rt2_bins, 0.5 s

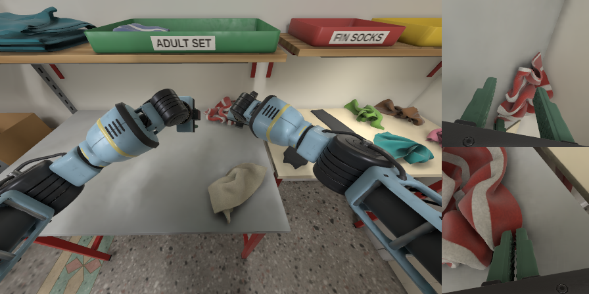R 794 -93 778, 65 -9 -76, -29 -95 -13, 5. L 710 103 855, 73 -12 -67, 67 0 74, 45. Base. Head 0 46. Camera 229 0 1191, 70 0 -72, 0 -100 0

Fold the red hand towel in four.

0 129 130 128 128 128 128 241 128 128 128 128 128 128 150 128 128 128 128 128
